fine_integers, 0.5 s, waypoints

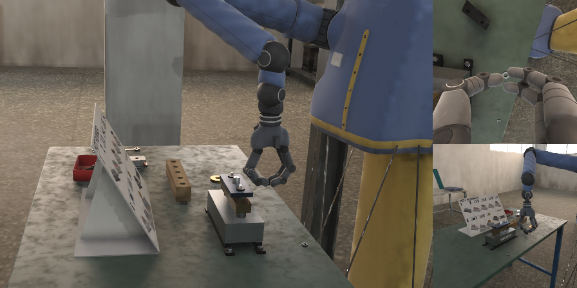R 471 130 73, -6 1 -100, -100 7 7, 2, tips 0 -14 159, 15 14 161, -15 8 159. Base. Camera 1184 1355 604, -39 -88 -29, -92 39 5
47119,13027,7311,21184,-22645,-815,249,0,-1393,15874,1517,1389,16117,-1517,823,15925,0,0,0

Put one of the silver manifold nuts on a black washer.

56742,17372,15534,25745,-16969,-669,0,0,-1062,15703,1517,907,15886,-1517,810,15931,1,7,0
